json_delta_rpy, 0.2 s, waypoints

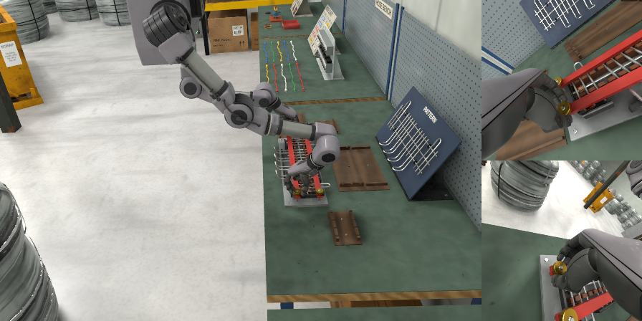R 427 -214 60, 0 0 -100, -84 55 0, 29, tips 15 26 124, 23 70 125, 5 69 125, -11 40 66, -27 38 59. L 418 250 61, 0 -1 -100, -99 -12 0, 27, tips 15 -25 124, 22 -66 126, 5 -67 125, -11 -40 66, -27 -37 59. Base. Camera 341 -1437 955, -8 85 -52, 100 5 -7

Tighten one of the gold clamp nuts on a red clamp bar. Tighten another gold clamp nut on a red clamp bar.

{"right": {"position": {"x": -0.6, "y": 0.4, "z": 0.3}, "rotation": {"roll": 0.0, "pitch": -0.1, "yaw": -7.1}, "grip": 0.26, "thumb": {"thumb_x": 0.0, "thumb_y": 2.5, "thumb_z": 0.0}, "index": {"index_x": 0.1, "index_y": -2.4, "index_z": 0.0}, "middle": {"middle_x": 0.0, "middle_y": 1.4, "middle_z": 0.0}, "ring": {"ring_x": -0.2, "ring_y": -0.2, "ring_z": -0.8}, "little": {"little_x": 0.0, "little_y": -0.1, "little_z": -0.4}}, "left": {"position": {"x": -0.2, "y": 0.4, "z": -1.1}, "rotation": {"roll": 0.4, "pitch": -0.3, "yaw": -6.8}, "grip": 0.26, "thumb": {"thumb_x": -0.1, "thumb_y": -1.8, "thumb_z": 0.0}, "index": {"index_x": 0.2, "index_y": -0.7, "index_z": -1.1}, "middle": {"middle_x": 0.0, "middle_y": -1.5, "middle_z": 0.0}, "ring": {"ring_x": -0.2, "ring_y": -0.1, "ring_z": -0.3}, "little": {"little_x": -0.1, "little_y": -0.2, "little_z": -0.4}}}
